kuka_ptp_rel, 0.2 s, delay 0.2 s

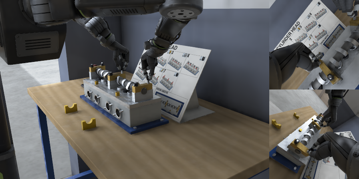R joints 96 50 -114 113 110 -39 -41, 429 -99 186, 1 0 -100, 0 100 0, 2, tips 14 29 104, 14 49 105, 6 38 53, -8 35 47, -18 35 42. L joints 89 47 -109 133 37 -70 85, 429 100 184, 0 1 -100, -97 25 0, 3, tips 14 -28 104, 13 -48 106, 6 -38 53, -8 -36 47, -18 -35 42. Torso joints 832. Base. Camera -124 -907 442, 50 82 -30, 85 -53 -3

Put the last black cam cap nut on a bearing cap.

R: GRIP(0.0)
L: GRIP(0.0)
